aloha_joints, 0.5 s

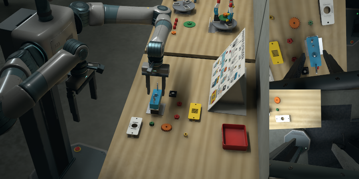R joints 114 63 -83 131 -63 103 -108, 396 -300 363, 0 0 -100, 0 -100 0, 128. L joints 78 38 -84 118 81 -94 1, 509 159 114, -1 1 -100, -98 -19 0, 62. Torso joints 767. Base. Camera 1051 -1222 1333, -34 70 -63, 92 40 -5
[1.360, 0.657, -1.473, 2.057, 1.414, -1.634, 0.013, 0.48, 1.986, 1.103, -1.452, 2.290, -1.096, 1.800, -1.885, 1.00, 0.767, 0.000, 0.000, 0.000]

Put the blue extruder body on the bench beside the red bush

[1.324, 0.658, -1.490, 2.050, 1.367, -1.606, 0.004, 0.48, 1.985, 1.104, -1.452, 2.289, -1.097, 1.800, -1.887, 1.00, 0.767, 0.000, 0.000, 0.000]
